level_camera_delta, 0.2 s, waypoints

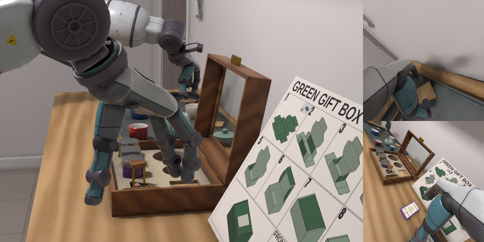R -53 259 672, 0 100 0, 74 0 67, 119, tips 21 -14 152, 30 130 154, 6 130 155. L 32 395 1843, 0 100 0, -37 0 -93, 35, tips 23 -20 140, 23 -96 142, 9 -55 93. Base. Camera 423, 0 26 97, 100 -1 0

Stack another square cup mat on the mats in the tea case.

Rt500500500i500500500m500500500 L501506500500500500501t500500500i500500500m500500499 B500500500
